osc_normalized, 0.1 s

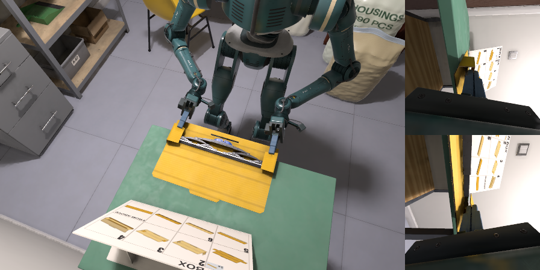R 457 -178 26, 100 -1 0, 0 25 97, 1. L 455 182 28, 100 1 -1, 1 -25 97, 1. Base. Camera 906 110 871, -45 -20 -87, -34 94 -4

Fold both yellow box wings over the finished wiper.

[0.000, 0.000, 0.000, 0.000, 0.000, 0.000, 1.00, 0.000, 0.000, 0.000, 0.000, 0.000, 0.000, 0.99, 0.000, 0.000, 0.000]
